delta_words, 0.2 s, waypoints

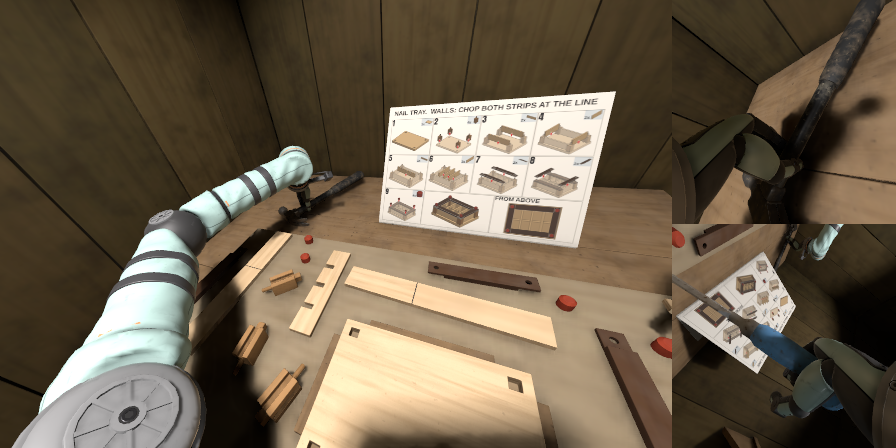R 412 146 181, 70 19 69, -68 -15 72, 0, tips 8 22 101, 16 29 63, 5 29 58. L -153 378 629, 0 100 0, 35 0 -94, 13, tips 17 -27 104, 15 -53 105, 4 -51 105. Base. Head 37 25. Camera 401, -9 59 80, 99 15 0

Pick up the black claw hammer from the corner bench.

R right 1 up 1 near 1 tipaway 0t500500500i500501497m500503497 L left 12 up 2 away 7 cw 14 close 13t498474488i502519493m500508496 B500500500 E499500
